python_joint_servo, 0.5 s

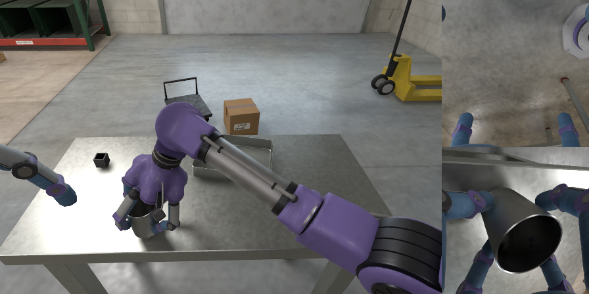R joints 36 8 68 56 -104 36, 764 -263 66, 32 27 -91, 95 -13 30, 66, tips 0 -48 179, 46 0 179, 0 38 178, -40 0 179. L joints 77 -23 36 56 -150 144, 736 -22 330, 0 0 -100, -46 -89 0, 195, tips 0 110 179, 110 0 179, 0 -110 179, -110 0 179. Camera 412 -44 576, 40 -66 -64, -85 -52 0
right.servo_j([0.635, 0.140, 1.189, 0.976, -1.813, 0.629])
right.gripper.move(0.066)
right.move_thumb(0.000, -0.048, 0.179)
right.move_index(0.046, 0.000, 0.179)
right.move_middle(0.000, 0.038, 0.178)
right.move_ring(-0.040, 0.000, 0.179)
left.servo_j([1.337, -0.402, 0.627, 0.973, -2.611, 2.514])
left.gripper.move(0.195)
left.move_thumb(0.000, 0.110, 0.179)
left.move_index(0.110, 0.000, 0.179)
left.move_middle(0.000, -0.110, 0.179)
left.move_ring(-0.110, 0.000, 0.179)

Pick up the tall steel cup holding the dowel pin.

right.servo_j([0.660, 0.146, 1.234, 1.026, -1.908, 0.698])
right.gripper.move(0.049)
right.move_thumb(0.000, -0.040, 0.176)
right.move_index(0.035, 0.000, 0.175)
right.move_middle(0.000, 0.028, 0.175)
right.move_ring(-0.028, 0.000, 0.174)
